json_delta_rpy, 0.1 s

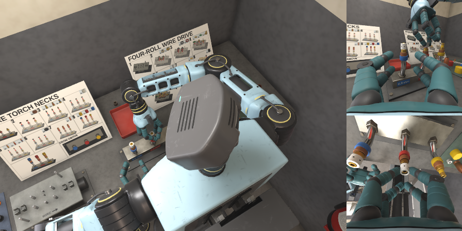R 340 33 171, -43 -10 -90, 22 -98 1, 13, tips 19 -13 131, 19 16 131, -19 6 130, -19 -6 130. L 290 151 120, 90 -38 22, -39 -92 0, 42, tips 19 29 131, 19 -30 132, -19 -29 131, -19 29 131. Base. Camera -88 165 1079, 45 -23 -86, -49 -87 -2

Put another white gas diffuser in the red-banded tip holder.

{"right": {"position": {"x": 0.0, "y": 0.1, "z": -1.6}, "grip": 0.00}}
